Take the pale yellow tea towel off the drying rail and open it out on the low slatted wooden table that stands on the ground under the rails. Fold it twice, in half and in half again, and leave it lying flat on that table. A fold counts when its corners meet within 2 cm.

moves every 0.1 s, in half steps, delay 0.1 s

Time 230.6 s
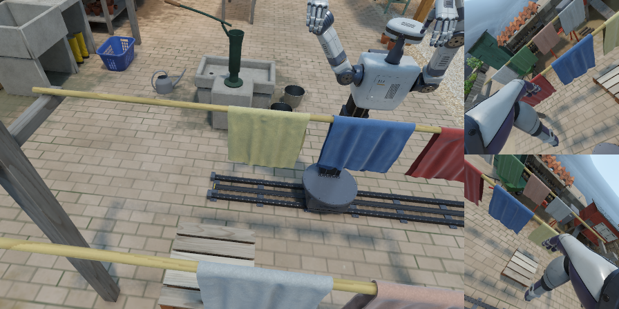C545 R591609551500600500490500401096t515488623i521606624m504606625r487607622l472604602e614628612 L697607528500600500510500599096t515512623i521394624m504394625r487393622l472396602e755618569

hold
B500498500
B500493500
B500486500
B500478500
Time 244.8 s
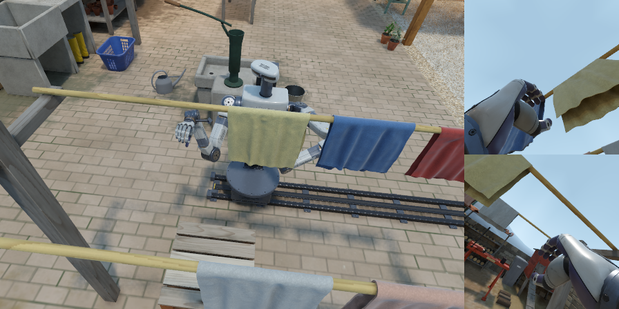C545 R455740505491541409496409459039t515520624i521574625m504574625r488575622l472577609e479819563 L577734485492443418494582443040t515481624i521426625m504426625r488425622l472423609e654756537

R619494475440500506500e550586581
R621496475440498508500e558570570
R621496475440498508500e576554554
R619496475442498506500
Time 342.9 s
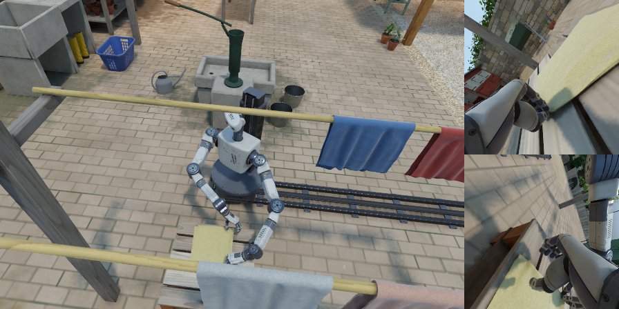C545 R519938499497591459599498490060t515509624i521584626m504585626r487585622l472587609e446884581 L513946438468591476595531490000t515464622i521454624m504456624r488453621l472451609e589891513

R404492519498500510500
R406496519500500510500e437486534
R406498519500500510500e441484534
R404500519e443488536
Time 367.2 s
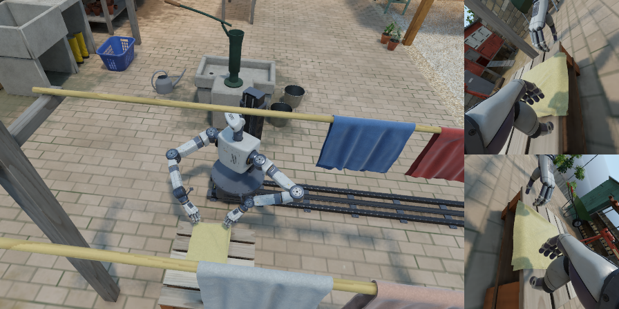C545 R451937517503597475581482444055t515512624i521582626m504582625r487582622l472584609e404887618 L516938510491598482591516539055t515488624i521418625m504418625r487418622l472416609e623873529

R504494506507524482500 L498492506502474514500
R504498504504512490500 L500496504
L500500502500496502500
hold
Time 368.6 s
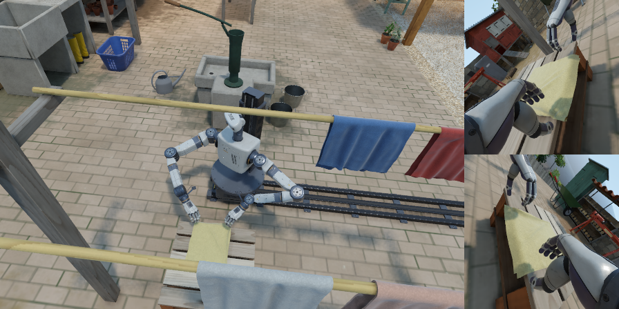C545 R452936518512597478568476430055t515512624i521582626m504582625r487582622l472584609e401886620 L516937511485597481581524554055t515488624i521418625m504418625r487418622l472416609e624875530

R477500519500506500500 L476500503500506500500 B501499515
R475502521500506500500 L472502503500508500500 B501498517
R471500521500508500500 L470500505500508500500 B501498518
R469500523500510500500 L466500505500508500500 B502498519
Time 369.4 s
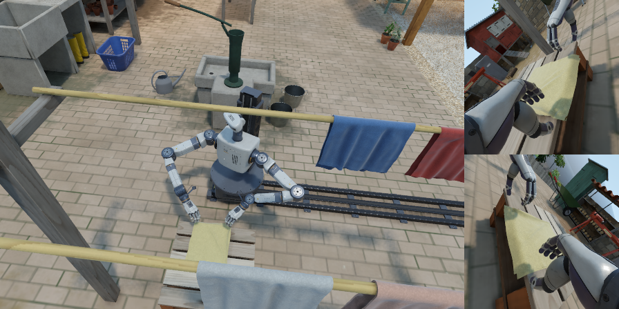C545 R452936518511597477567476430055t515512624i521582626m504582625r487582622l472584609e396884618 L516936511485597480581524554055t515488624i521418625m504418625r487418622l472416609e625878533

R463502529500510500500 L460500507500510500500 B501497525
R461502531500510500500 L458500505500510500500 B502497525
R463502529502510500500 L458500503500512500500 B501498525
R461500529500510500500 L456498505500512500500 B500498526
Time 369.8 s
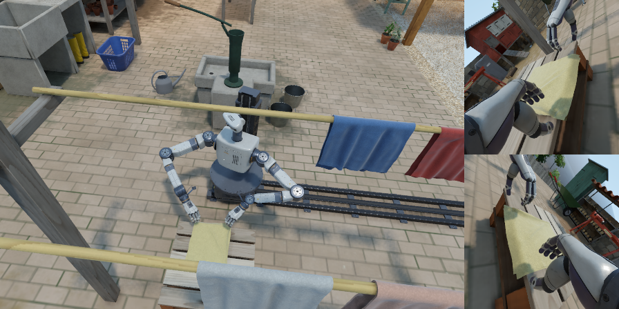C545 R452936518512597478568476430055t515512624i521582626m504582625r487582622l472584609e393883616 L516937511485597481580523555055t515488624i521418625m504418625r487418622l472416609e626880536

R461498529500510500500 L458500505500512500500 B501497526
R461500529500510500500 L458500503500510500500 B501497525
R461500527500512500500 L460500503500510500500 B501497524
R463500529500512500500e485488538 L460498503500510502500 B501498524
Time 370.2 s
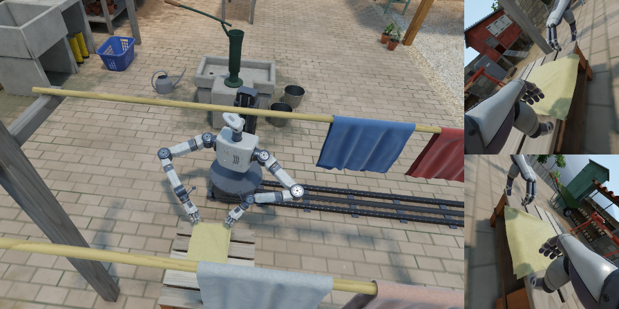C545 R453936518512597478568476431055t515512624i521582626m504582625r487582622l472584609e390882614 L517936511485597481581523555055t515488624i521418625m504418625r487418622l472416609e626882538

R465500527500510500500e485484536 L460500503500510500500 B501498523
R467500527500508500500 L462500505500510500500 B500497523
R467500523500508500500 L464500505500510500500 B500497522
R469500523502510500500 L466500503500508500500 B501498520
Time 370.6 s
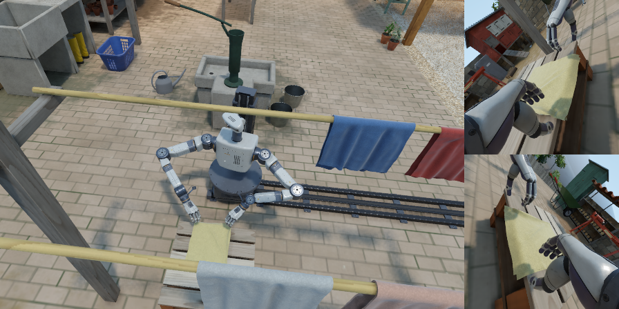C545 R453936518512597478568476431055t515512624i521582626m504582625r487582622l472584609e387879612 L517936512485597481581523555055t515488624i521418625m504418625r487418622l472416609e626884541

R471500521502508500500 L468500501500508500500 B501498518
R473500521500508500500 L470500503500508500500e478498483 B500498517
R474500517500506500500 L474500503500508500500e482496485 B500498516
R478500515500506500500 L478500503500506500500e484496486 B500499514
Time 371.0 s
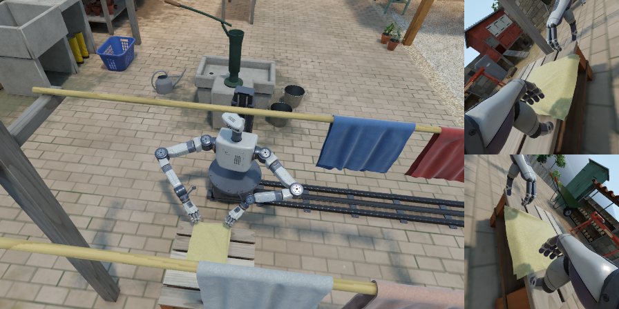C545 R453936518512597478568476431055t515512624i521582626m504582625r487582622l472584609e386878611 L517936512485597481581523554055t515488624i521418625m504418625r487418622l472416609e626884543

R482500513500504500500 L480502501500504500500 B500499512
R484500510500504500500 L482498501500504502500 B500499510
R486502508500504500500 L486500500 B500499508
R490500506 L490500500500502500500 B500499506
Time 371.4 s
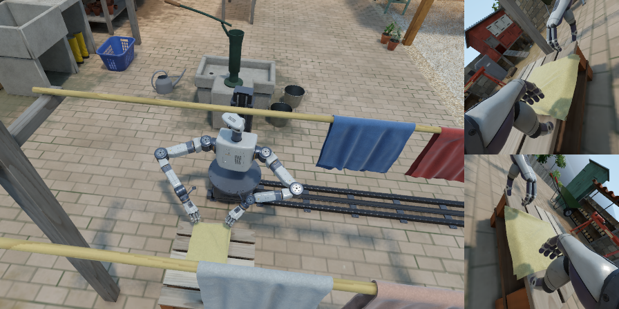C545 R453936518512597478568476431055t515512624i521582626m504582625r487582622l472584609e385877610 L517936511484597481580524555055t515488624i521418625m504418625r487418622l472416609e626884544

R494500504500502500500 L494500500 B501500504
hold
hold
R500498502
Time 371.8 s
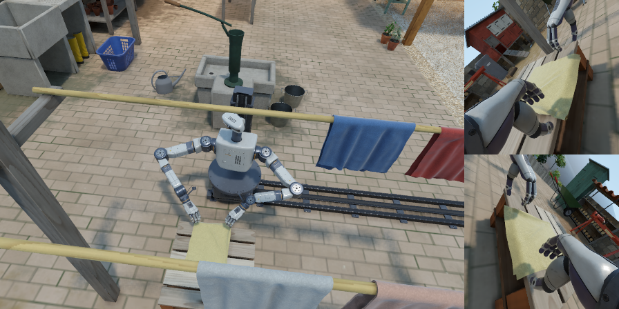C545 R453936517512597478568476431055t515512624i521582626m504582625r487582622l472584609e385877610 L517936511485597481580524555055t515488624i521418625m504418625r487418622l472416609e626884545

hold
hold
hold
R502506510490512492500 L496506510492490508500
R509512520482522487500e493528544 L493510520485480518500
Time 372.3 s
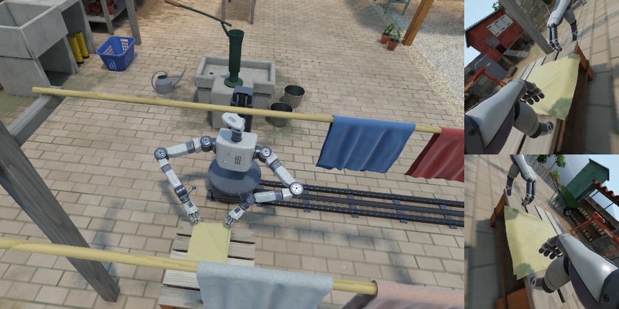C545 R453936518512597478568476430055t515512624i521582626m504582625r487582622l472584609e385877610 L517936511485597480580524555055t515488624i521418625m504418625r487418622l472416609e626884545

R513516528477526481500e494548560 L491514530481474525500
R513512526477526481500 L491512526483474524500
R511512524478524483500 L491512526483476522500
R511510522480524485500 L491510522483478520500
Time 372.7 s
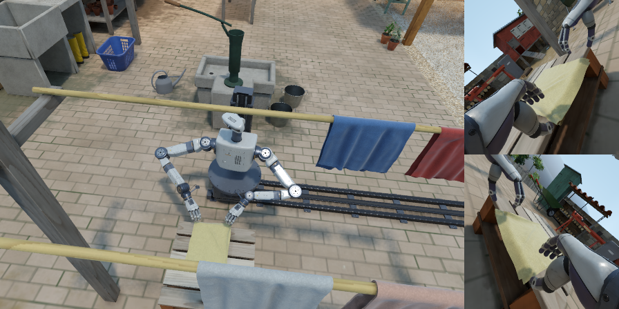C545 R455938522518591462552459425055t515512624i521582626m504582625r487582622l472584609e384885619 L515938515475591467566541563055t515488624i521418625m504418625r487418622l472416609e627896550

R511512520480522485500 L491512522483478520500
R510514516480522485500 L491514518485476520500
R510518514480524483500 L490516516485476520500
R510520510476524483500 L490520512481476521500
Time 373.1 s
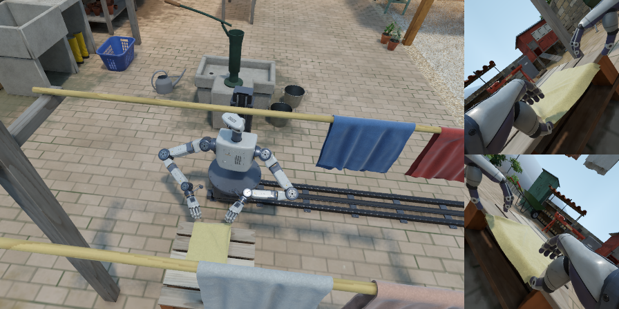C545 R457940525520583448536444425055t515512624i521582626m504582625r487582622l472584609e387899631 L513940519470583453549556567055t515488624i521418625m504418625r487418622l472416609e624909556

R510526508470524483500 L490526508475478521500e471564539
R508534504466524487500 L490534506471478521500e469562541
R508544504464522487500 L490542504467480521500e463560543
R508550502466522489500 L490546504467480519500e459560541
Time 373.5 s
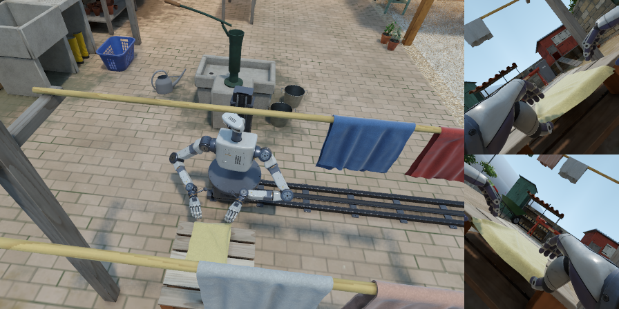C545 R459943525520571432519429432055t515512624i521582626m504582625r487582622l472584609e403923646 L511944520467572438533570563055t515488624i521418625m504418625r487418622l472416609e619922563

R510554502466520489500 L490548504467482519500e455556537
R510548502470518491500 L492542504470484517500e457546529
R508530502480512495500 L494528502482490511500
hold
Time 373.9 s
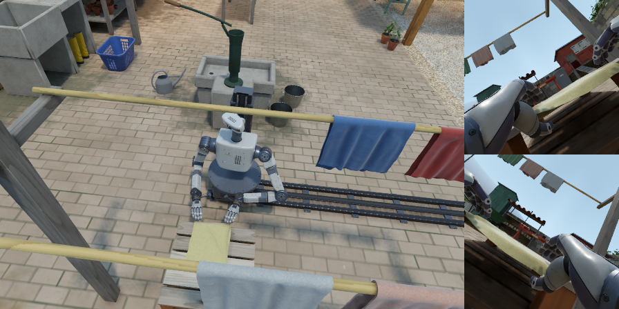C545 R460953525514551415505414449055t515512624i521582626m504582625r487582622l472584609e444945659 L510953520468551420515586549055t515488624i521418625m504418625r487418622l472416609e611932570

hold
hold
hold
hold
Re486496500
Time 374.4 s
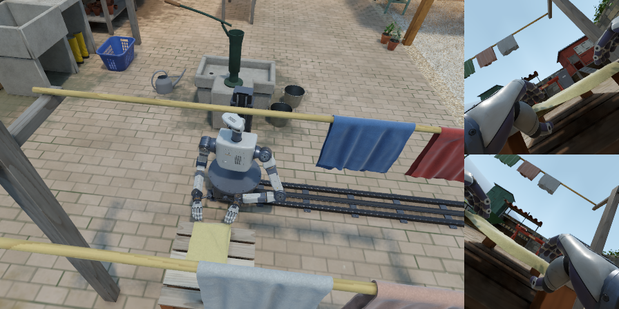C545 R460953525513549414504413451055t515512624i521582626m504582625r487582622l472584609e452947659 L509953520469550419514587548055t515488624i521418625m504418625r487418622l472416609e610933571

hold
Re474494501
hold
Re474496499
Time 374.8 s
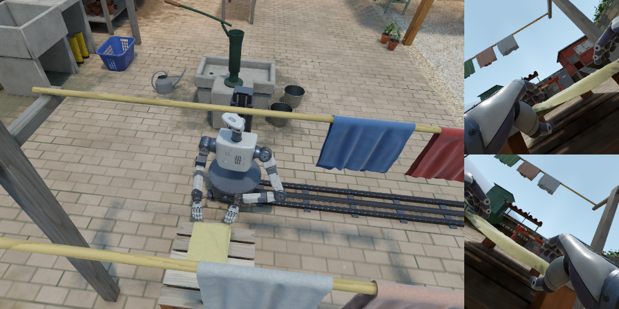C545 R460953525513549414504413451055t515512624i521582626m504582625r487582622l472584609e450946659 L509953520469550419514587548055t515488624i521418625m504418625r487418622l472416609e610933571

Rt500503501i500498500m500497500r500498500l500498500 Lt500498500i500502500m500503500r500502500l500502500
R498502492496500500500t500507500i500497500m500498500r500495500l500496500 L502500492496500500500t500493500i499503500m500502500r500504500l500504500
R495504482490500502500t500501500i500499500r500499500l500499500 L501502482490500500500t500499500i500501500r500501500l500501500
R493506474486500502500t500509499i500495499m500496499r500498500l500498500e507510470 L501504472484500502500t500491499i500505500m500503499r500502500l500502500
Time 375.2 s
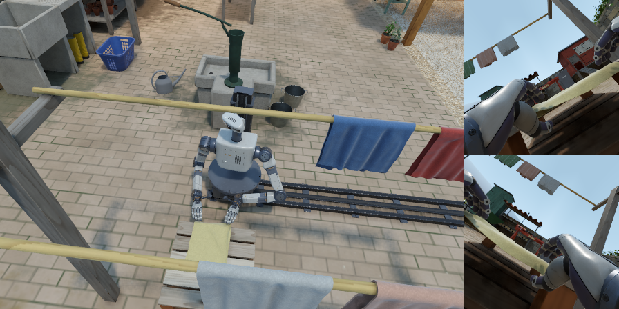C545 R460953524513548413504412452049t515516625i521580626m504580626r487579622l472581609e447946659 L509953519469549418514587547049t515484624i521420625m504420625r487420622l472419609e610933571

R493506472486500502500t499500500i500498500m500498500l500499500e507510468 L499506472484500502500t499500500i500501500m500501500
R493504472486500500500t501510499i500494500m500497500e507510468 L501504472486500502500t500492499i500505500m500503500r500502500
R495502476488498500500t500497500i500501500m499500500e513508472 L501504476488498500500t500503500i500501500m500501500
R496502484492498500500i500501500e509506480 L501502482490498500500
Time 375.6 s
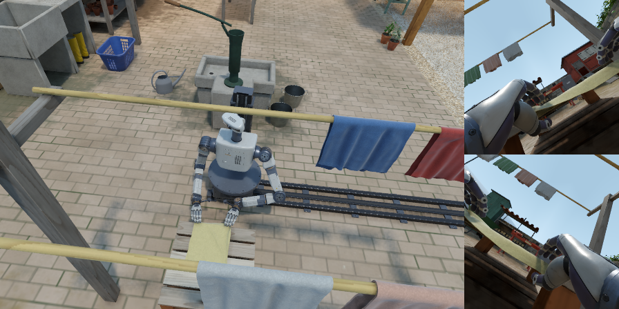C545 R459954519513540409505408460039t515522624i521575626m504577625r487578622l472580609e449948653 L510954514468540414513592538041t515479624i521424625m504423625r487422622l472420609e608933569

Re506502490 Li500499500
Li500499500
Rm501500500
hold
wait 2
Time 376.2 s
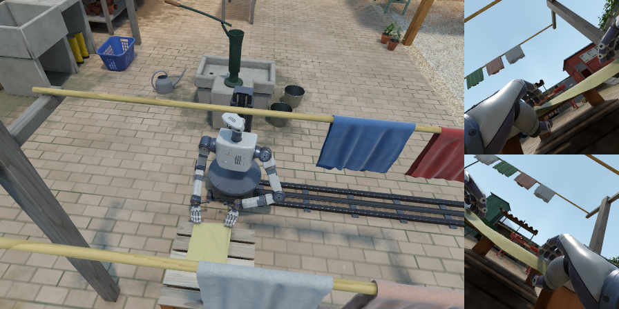C545 R459954517514538408505407463046t515517624i521577626m504578625r487578622l472580609e450948650 L510954512469537413513593535046t515484624i521423625m504423625r487422622l472420609e607933569

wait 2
R500496500500502500500t500508500i500491500m500492500r500491500l501492500 L500496502500502500500t500492500i500508500m500508500r500508500l500508500
R500492502t500504500i500497500m500499500r500493500l500493500 L498490502502502500500t500496500i500502500m500501500r500506500l500506500
R500488506t501518497i500491498m500496499r500494500l500494500 L500486506t501483497i500509498m500504499r500505500l500506500
R500488508498500502500t500503500i500495500m500495500r500495500l500496500 L500486508t500497500i500505500m500505500r500505500l500505500
R500486510t500502500m500496500l500496500 L502488510t500499501i500503501m500504501
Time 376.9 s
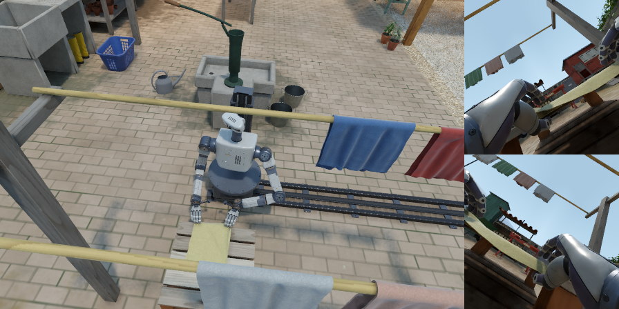C545 R459953518513538408505407463033t515525624i521571625m504574625r487571622l472573609e451948651 L509952513468538413513593536033t515476623i521428625m504426625r487428622l472426609e608933569

R500486508m500496501 L502488508t500502502i500502501m500504501
R500488506t501505499i500496499m500499500r500496500l500495500 L502490506t501493499i500504499m500502499r500504500l500504500
R500492504t502521494i500488496m500494498r500496500l500495500 L500490502t502476492i499513496m500507497r500505500l500505500
R500494498t500504499i500496499m500498499r500495500l500495500 L500492498t500494498i500504499m500502499r500505500l500505500
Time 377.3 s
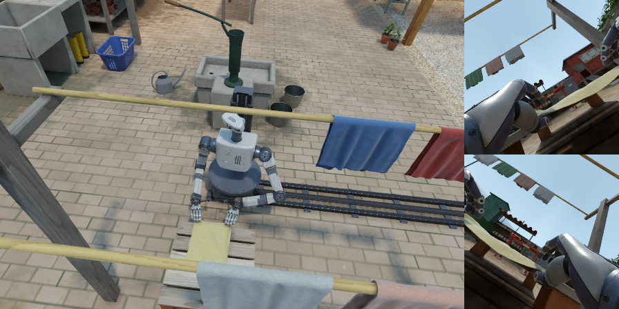C545 R458950519512537408506407463024t515528623i521566625m504569625r487566622l472569609e450948653 L510950514468538413513592536024t515472624i521434625m504432625r487433622l472431609e609932569

R500496494t501510497i500493498m500495499r500496500l500496500 L500496494t499508502i500496501m500500501r500498500l501498500
R500498492t499488504i500508502m500501501r500504500l500504500 L500500492m500498502
R500500494 L498500492i500496501
hold
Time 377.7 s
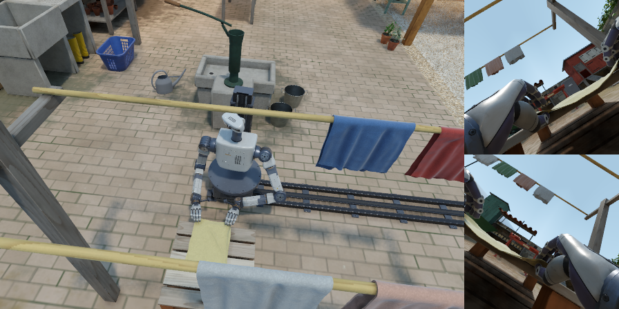C545 R459949519512537408506407463007t516539621i521558623m504564624r487561622l472563609e450948652 L510949514468538413513592536018t515468623i521436625m504434625r487436622l472434609e609932569

hold
hold
hold
Rt500506499i500496500m500496500r500494500l501494500 Lt500495500i500504500m500505500r500506500l500505500
Rt500506499
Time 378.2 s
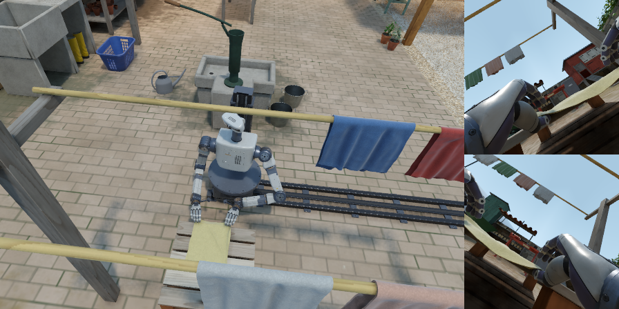C545 R458949518512537408506407463023t515528625i521566625m504566625r487567622l472569610e450948652 L510949513468538413513593536023t515472624i521434625m504434625r487434622l473432609e609932568

Rt500505500i500496500m500496500r500494500l500494500 Li500504500m500505500r500506500l500505500
Rt500503500i500496500m500496500r500494500l500494500 Lt500496500i500504500m500505500r500506500l500505500
Rt500503500i500496500m500496500r500494500l500494500 Li500504500m500505500r500506500l500505500
Rt500503500i500495500m500496500r500494500l500494500 Lt500497500i500504500m500506500r500506500l500505500
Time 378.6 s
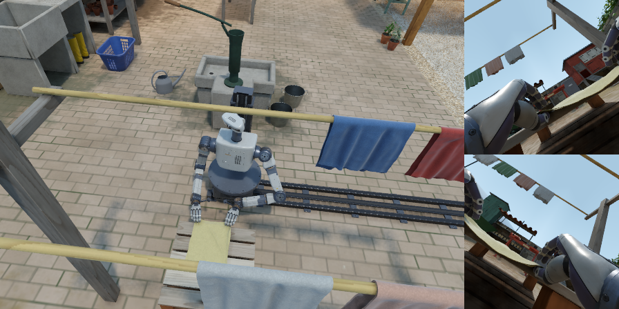C545 R458949518512537408506407463012t515534624i521561625m504561625r487558622l472560610e450948652 L510949513468538413513593536011t515467624i521440625m504441626r487442622l473439609e609932568

Rt500503500i500495500m500496500r500494500l500494500 Lt500496500i500504500m500506500r500506500l500505500
Rt500503500i500495500m500496500r500494500l500494500 Lt500495500i500505500m500506500r500506500l500505500
Rt500504500i500495500m500496500r500494499l500494499 Lt500494500i500505500m500506500r500506499l500506500
Rt500504500i500495500m500496500r500495499 Lt500493499i500505500m500506499l500506500
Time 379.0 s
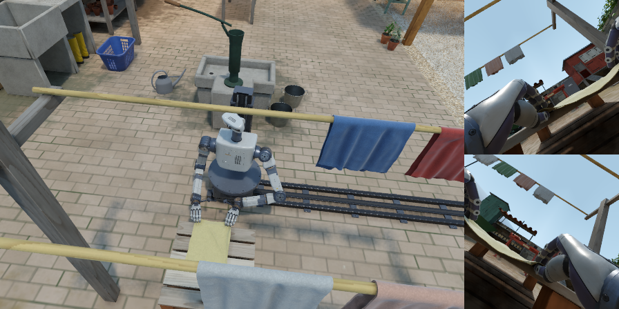C545 R458949518512537408506407463002t515538624i521555625m504555625r487551622l472552610e450948652 L510949513468538413513592536003t515465625i521445625m504448626r487450622l472446609e609932569

Rt500504500i500495499m500496500 L500500498t500492499i500505499
R500500498t500506500i500494499m499495500 Lt500491499i500505499
Rt500507500m500495500 Lt500491499i500505499
Ri500494498m500495499 Lt500490499
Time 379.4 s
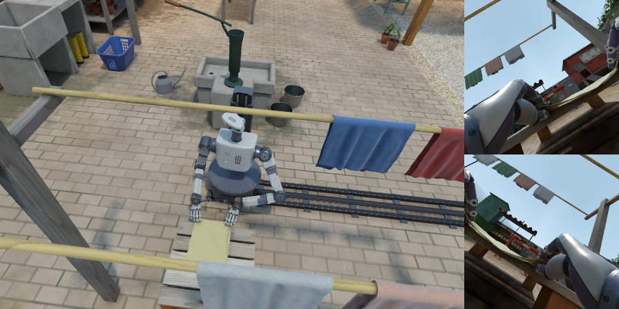C545 R459949518512537408506407463000t515539626i522552626m504551626r487547621l472549609e450948652 L510949513468538413513592536000t515463626i521449626m504452626r487453621l472451609e609932569

Rt501516495i499490497m500496498 Lt501483494i499506497m500504498
Rt503532485i497482492m501492495 Lt503467486i498516493m501509496
Rt505547475i496473487m502486493 Lt506452475i497524488m502513493
Rt506547474m501486493 Lt506451473i497525487
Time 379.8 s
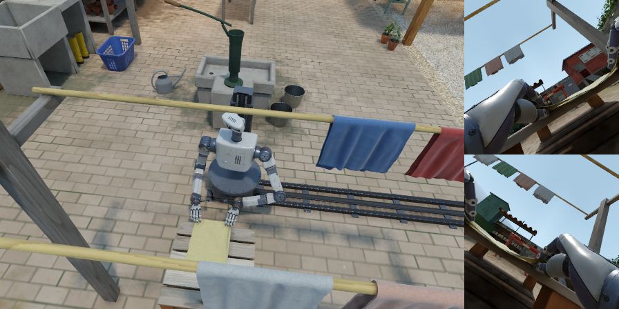C545 R458950519512537408506407463000t516540626i523551626m504550626r487547621l472549609e450948652 L509950513468538413513592536000t515461626i521449626m504452626r487453621l472451609e609932569

hold
Ri496473486
Lm503512493
Rm500486492
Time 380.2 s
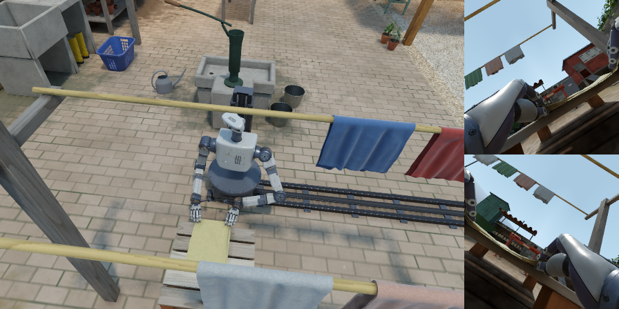C545 R459949518512537408506407463000t515541626i522551626m505550627r487547621l472549609e450948652 L510949513468538413513592536000t515460626i522448626m502453626r487453621l472451609e609932569

hold
hold
hold
R500486494504500498500 L500486492502500502500
R500472488510500498500 L500470486506500502500
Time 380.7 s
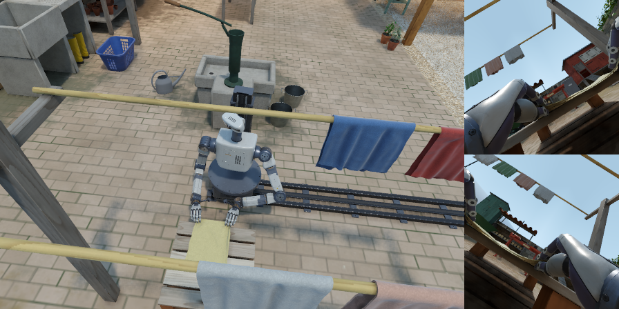C545 R459949518512537408506407463000t515541626i522552626m504549626r487547621l472549609e450948652 L510949513468538413513592536000t516459626i522448626m504452626r487453621l472451609e609932569

R497454480516500498500 L497454478512500500500
R497448476520500497500t505544477i496475488m501487493 L497450476520500497500t505456477i496524488m501512493e509480478
R497444472526500495500t504537482i497478490m501489494 L497444470526500497500t503464483i497520491m501510494e509474470
R497440464530500495500t505541479i496476488m501488493 L497440464530500497500t502472489i497516494m501508496e507470464
